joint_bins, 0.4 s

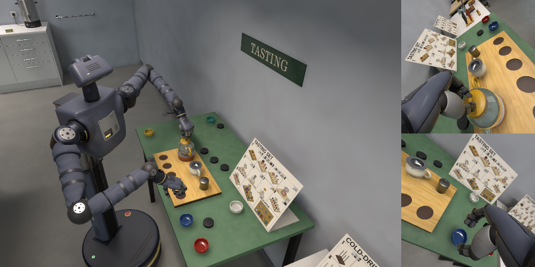R joints 56 40 -69 113 48 -64 30, 502 -67 174, 0 0 -100, 77 64 0, 44, tips 15 17 124, 24 76 125, 6 76 125, -10 40 66, -21 39 59. L joints 71 106 -100 128 84 -29 -12, 343 385 170, -1 0 -100, -86 51 1, 2, tips 16 -34 124, 16 -58 126, 7 -44 66, -10 -42 58, -21 -41 53. Torso joints 780. Base. Camera 994 -901 1186, -32 76 -56, 92 39 0

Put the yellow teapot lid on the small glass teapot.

128 129 128 129 128 128 128 117 128 128 128 128 128 128 128 128 128 128 128 128 128 128 128 128 127 129 128 128 127 129 0 128 126 128 128 130 127 128 127 127 128 127 127 128 127 126 128 128 128 128
